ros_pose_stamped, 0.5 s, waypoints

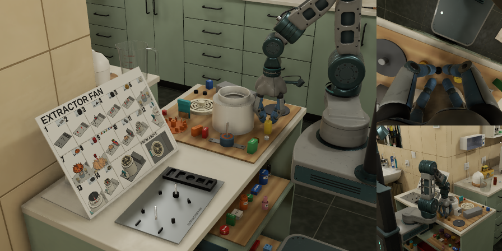R 336 -94 49, 0 0 -100, 41 91 0, 27, tips 0 -23 158, 23 0 158, 0 23 157, -23 0 158. Base. Camera -175 1286 797, 46 -75 -47, -86 -51 -1
pose: {position: {x: 0.3359, y: -0.0936, z: 0.0492}, orientation: {x: -0.211, y: -0.978, z: -0.001, w: 0.000}}
gripper: {position: 0.0271}
thumb: {thumb_x: 0.0000, thumb_y: -0.0228, thumb_z: 0.1576}
index: {index_x: 0.0230, index_y: 0.0000, index_z: 0.1576}
middle: {middle_x: 0.0000, middle_y: 0.0233, middle_z: 0.1572}
ring: {ring_x: -0.0227, ring_y: 0.0000, ring_z: 0.1578}
base: {forward: 0.0000, left: 0.0000, turn_left: 0.000}

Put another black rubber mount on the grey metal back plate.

pose: {position: {x: 0.3372, y: -0.0942, z: 0.0258}, orientation: {x: -0.207, y: -0.978, z: -0.001, w: 0.001}}
gripper: {position: 0.0272}
index: {index_x: 0.0236, index_y: 0.0000, index_z: 0.1577}
middle: {middle_x: 0.0000, middle_y: 0.0243, middle_z: 0.1580}
ring: {ring_x: -0.0226, ring_y: 0.0000, ring_z: 0.1579}
